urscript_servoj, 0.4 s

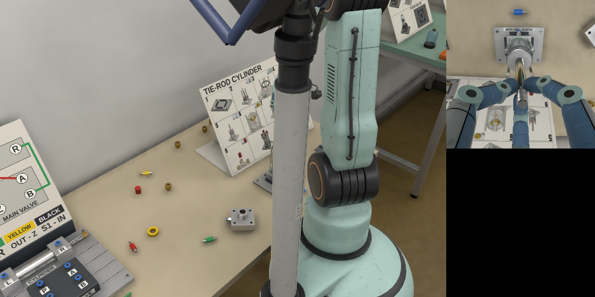R joints 27 2 126 4 50 -98, 314 -150 235, -1 2 -100, 36 93 2, 10, tips 0 -12 147, 12 7 147, -11 7 146. Torso joints 320. Base. Camera -405 609 916, 64 -47 -61, -60 -80 0
servoj([0.4639, 0.0349, 2.1963, 0.0624, 0.8680, -1.7037])
rq_move(238)
set_thumb([0.000, -0.012, 0.147])
set_index([0.012, 0.007, 0.147])
set_middle([-0.011, 0.007, 0.146])
set_torso([0.320])
set_base([0.000, 0.000, 0.0000])

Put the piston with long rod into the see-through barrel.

servoj([0.4626, 0.0989, 2.2289, 0.0697, 0.7800, -1.7119])
rq_move(255)
set_thumb([0.000, 0.005, 0.138])
set_index([-0.010, -0.007, 0.132])
set_middle([0.010, -0.004, 0.133])
